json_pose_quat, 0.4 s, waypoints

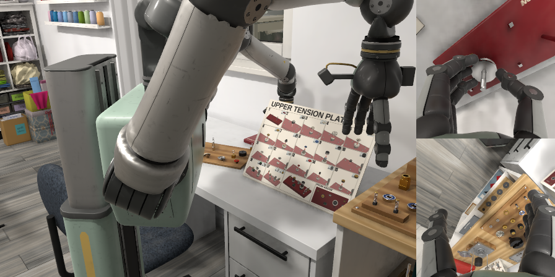R 467 -131 376, 0 0 -100, 0 100 0, 126, tips 0 -75 145, 23 74 147, 0 74 147, -23 74 147. L 393 730 57, 0 -1 -100, -15 99 0, 38, tips 0 26 144, 23 -20 145, 0 -30 147, -23 -20 145. Base. Camera 261 -788 629, -12 93 -35, 99 11 -4
{"right": {"position": [0.467, -0.131, 0.376], "rotation": [0.001, 0.000, -1.000, 0.001], "gripper": 0.126, "thumb": [0.000, -0.075, 0.145], "index": [0.023, 0.074, 0.147], "middle": [0.000, 0.074, 0.147], "ring": [-0.023, 0.074, 0.147]}, "left": {"position": [0.393, 0.730, 0.057], "rotation": [0.001, 0.073, -0.997, 0.003], "gripper": 0.038, "thumb": [0.000, 0.026, 0.144], "index": [0.023, -0.020, 0.145], "middle": [0.000, -0.030, 0.147], "ring": [-0.023, -0.020, 0.145]}, "base": [0.000, 0.000, 0.000]}

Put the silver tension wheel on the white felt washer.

{"right": {"rotation": [0.000, 0.000, -1.000, 0.000]}, "left": {"position": [0.393, 0.730, 0.055], "rotation": [0.001, 0.073, -0.997, 0.002], "gripper": 0.024, "thumb": [0.000, 0.018, 0.142], "index": [0.023, -0.018, 0.144], "middle": [0.000, -0.018, 0.145], "ring": [-0.023, -0.021, 0.145]}}
